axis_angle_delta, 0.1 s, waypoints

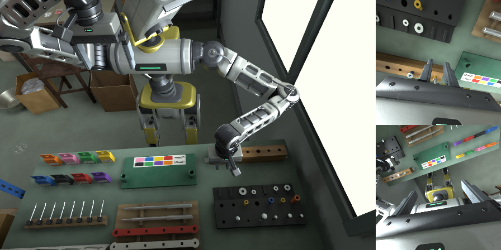R 275 -51 545, 0 0 -100, 0 -100 0, 110. L 366 269 137, 0 0 -100, 11 -99 0, 27. Base. Camera 715 207 881, -58 -9 -81, -7 100 -6

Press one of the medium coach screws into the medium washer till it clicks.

right position: 0.0 0.0 -0.1
left position: 2.0 0.6 -0.2; rotation: -0.07 0.56 0.82 0.5
base: 0.0 0.0 0.0
